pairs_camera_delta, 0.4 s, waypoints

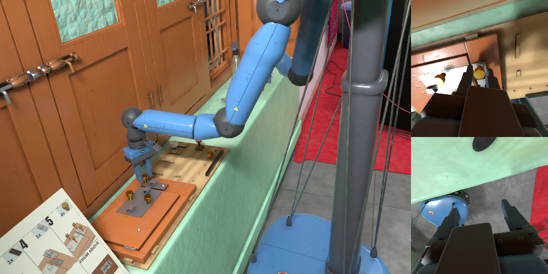R 292 -261 1833, 9 88 47, 47 -45 76, 94. L -218 135 1314, 9 88 47, 73 -38 57, 30. Base. Camera 791, -9 -88 -47

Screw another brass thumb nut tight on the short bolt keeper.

R: position x=+0 y=+0 z=+0 | L: position x=+1 y=+0 z=+0 rotation rx=-5.0 ry=-48.3 rz=-25.8 | base forward=+0 left=+0 turn_left=+0.0
